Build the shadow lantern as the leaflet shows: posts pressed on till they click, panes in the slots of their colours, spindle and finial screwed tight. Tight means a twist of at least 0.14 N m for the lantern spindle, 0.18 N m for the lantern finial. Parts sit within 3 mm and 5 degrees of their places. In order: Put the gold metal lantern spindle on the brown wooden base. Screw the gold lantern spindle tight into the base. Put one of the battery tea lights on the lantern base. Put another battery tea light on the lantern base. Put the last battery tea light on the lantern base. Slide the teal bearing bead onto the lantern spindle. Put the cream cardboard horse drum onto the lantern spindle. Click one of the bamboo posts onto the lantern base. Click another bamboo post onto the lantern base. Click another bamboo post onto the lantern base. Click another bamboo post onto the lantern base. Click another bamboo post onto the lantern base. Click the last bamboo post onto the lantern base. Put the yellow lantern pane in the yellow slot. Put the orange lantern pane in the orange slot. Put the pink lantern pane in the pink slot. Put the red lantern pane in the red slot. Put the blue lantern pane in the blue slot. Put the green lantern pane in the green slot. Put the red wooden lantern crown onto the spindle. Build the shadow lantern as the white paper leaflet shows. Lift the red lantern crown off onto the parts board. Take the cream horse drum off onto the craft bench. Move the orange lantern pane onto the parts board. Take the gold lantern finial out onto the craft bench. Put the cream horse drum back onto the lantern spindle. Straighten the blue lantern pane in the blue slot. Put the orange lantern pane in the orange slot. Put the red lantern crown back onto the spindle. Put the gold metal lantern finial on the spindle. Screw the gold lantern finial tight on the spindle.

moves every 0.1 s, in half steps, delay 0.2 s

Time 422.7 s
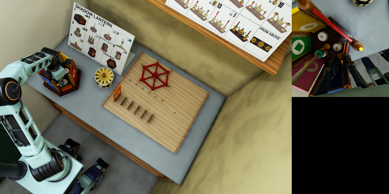C569 R411800375491600496577504436025e406676309

R533494474
R533498464
R530500456
R529502448
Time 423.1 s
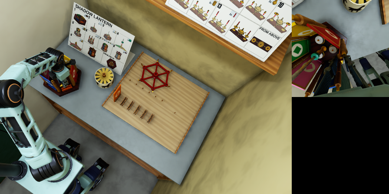C569 R419798371491600496577504436025e410673306

R529504448
R526504454
R521502461
R513500478
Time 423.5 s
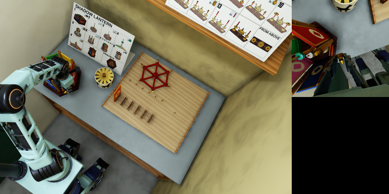C569 R425799360491600496577504436025e414668301

hold
R500500500
hold
hold
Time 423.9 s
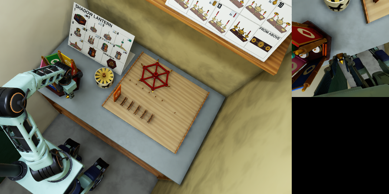C569 R428799356491600496577504436025e415667299

hold
hold
R507486499494512505500
R517474496488526513500
R530480495481540521500e522514531
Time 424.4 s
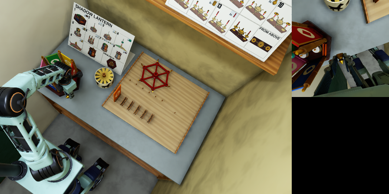C569 R428798356491599495576504435025e415667299

R538496492477550528500
R540502492478556532500
R542502493483558536500
R540500492487556537500
